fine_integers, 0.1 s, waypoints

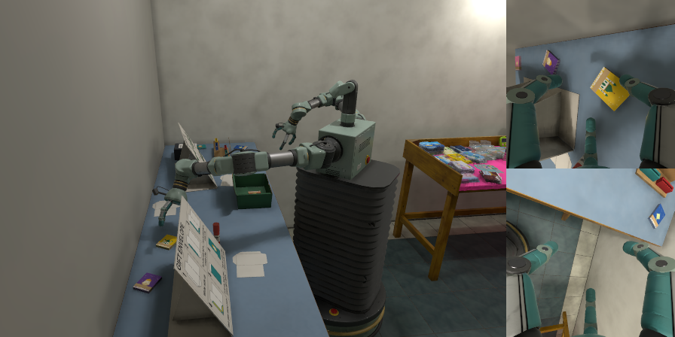R 503 -231 154, 44 0 -90, 45 -87 22, 107, tips 0 -62 147, 53 31 147, -53 31 147. L 456 740 87, -14 63 -77, 93 -18 -32, 96, tips 0 56 147, 48 -28 147, -48 -28 147. Base. Camera -569 1613 896, 52 -75 -40, -82 -57 0
50298,-23067,15394,28492,7649,6629,10692,0,-6169,14694,5312,3081,14685,-5305,3069,14658,45572,74001,8734,-19961,-14669,-3606,9562,0,5621,14686,4796,-2782,14650,-4842,-2768,14674,0,0,0

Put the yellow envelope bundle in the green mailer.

50338,-23043,15373,28480,7635,6661,10699,0,-6231,14672,5404,3098,14662,-5272,3070,14631,45699,75740,4303,-20047,-14630,-3601,9557,0,5633,14685,4723,-2759,14625,-4811,-2791,14673,27,30,-12
